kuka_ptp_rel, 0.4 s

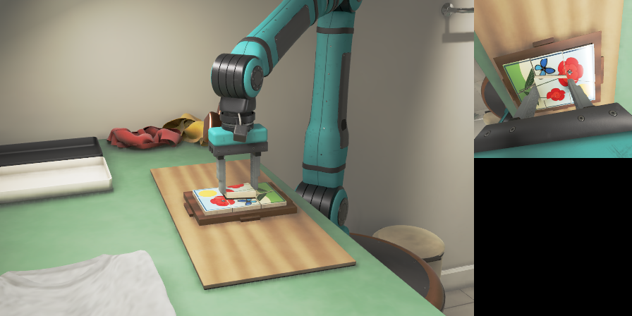R joints -65 -12 123 0 69 133, 250 408 54, 0 0 -100, 93 38 0, 57. Camera 146 1482 459, 9 -95 -31, -100 -10 -1

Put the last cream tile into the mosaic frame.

PTP_REL {A1 0.23, A2 0.06, A3 0.46, A4 0.00, A5 -0.51, A6 -0.23}
GRIP(51.5)
